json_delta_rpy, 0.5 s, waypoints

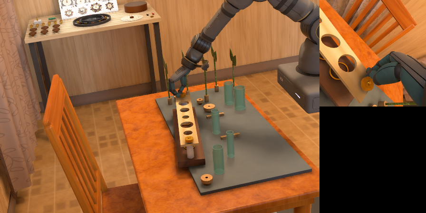R 561 -120 110, 0 0 -100, 100 7 0, 0, tips 23 48 97, 16 41 103, 4 42 102. Base. Camera 752 1483 845, -6 -90 -43, -99 12 -11

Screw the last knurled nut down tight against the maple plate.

{"arm": {"position": {"x": -0.5, "y": 0.5, "z": 5.6}, "rotation": {"roll": 0.0, "pitch": 0.1, "yaw": 0.1}, "thumb": {"thumb_x": -6.3, "thumb_y": 10.6, "thumb_z": -6.6}, "index": {"index_x": 0.9, "index_y": -15.5, "index_z": -7.6}, "middle": {"middle_x": -0.1, "middle_y": -5.2, "middle_z": -1.8}}, "base": {"forward": 0.1, "left": 0.1, "turn_left": 0.0}}
